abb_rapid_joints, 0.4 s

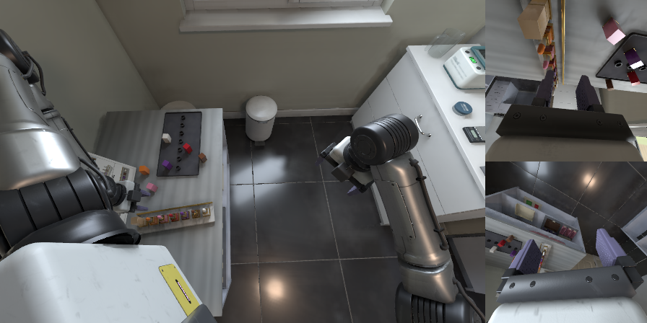R joints 62 8 -60 95 62 -115 73, 492 18 381, 0 0 -100, 0 -100 0, 94. L joints -32 93 -70 134 135 39 -95, 28 388 153, 24 -19 -95, 64 77 1, 40. Torso joints 521. Base. Camera 198 45 856, 26 30 -92, 76 -65 0
T_ROB_R: MoveAbsJ [62.5,8.3,-60.1,95.2,62.3,-115.1,73.3], vmax, fine, tool0;
T_ROB_R: g_MoveTo 94.0;
T_ROB_L: MoveAbsJ [-32.0,93.5,-70.1,134.3,135.1,38.7,-94.6], vmax, fine, tool0;
T_ROB_L: g_MoveTo 39.6;
Set_torso [520.6];
Set_base [0.0,0.0,0.0];

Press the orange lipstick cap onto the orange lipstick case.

T_ROB_L: MoveAbsJ [-30.1,94.2,-69.5,129.8,111.7,29.0,-82.7], vmax, fine, tool0;
Set_base [0.1,-0.1,0.0];
